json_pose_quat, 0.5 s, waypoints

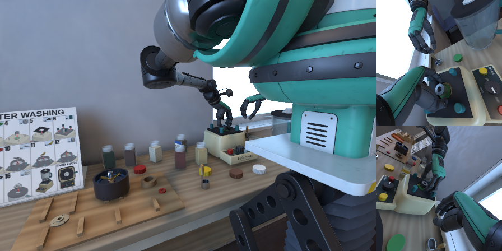R 540 -271 151, 12 24 -96, 42 87 26, 10, tips 15 35 124, 21 59 125, 4 60 125, -12 60 122, -27 62 109. L 524 -114 121, 0 1 -100, -35 94 1, 41, tips 15 -19 124, 24 -74 125, 6 -75 125, -10 -40 66, -21 -39 59. Base. Camera -214 372 343, 90 -36 -24, -38 -92 -3
{"right": {"position": [0.540, -0.271, 0.151], "rotation": [0.031, 0.223, 0.966, 0.130], "gripper": 0.010, "thumb": [0.015, 0.035, 0.124], "index": [0.021, 0.059, 0.125], "middle": [0.004, 0.060, 0.125], "ring": [-0.012, 0.060, 0.122], "little": [-0.027, 0.062, 0.109]}, "left": {"position": [0.524, -0.114, 0.121], "rotation": [0.002, -0.177, 0.984, 0.004], "gripper": 0.041, "thumb": [0.015, -0.019, 0.124], "index": [0.024, -0.074, 0.125], "middle": [0.006, -0.075, 0.125], "ring": [-0.010, -0.040, 0.066], "little": [-0.021, -0.039, 0.059]}, "base": [0.000, 0.000, 0.000]}

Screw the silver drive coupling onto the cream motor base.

{"right": {"position": [0.539, -0.271, 0.150], "middle": [0.004, 0.059, 0.125], "little": [-0.027, 0.061, 0.109]}, "left": {"position": [0.523, -0.114, 0.121], "rotation": [0.002, -0.478, 0.878, 0.005], "gripper": 0.040, "little": [-0.021, -0.039, 0.060]}}
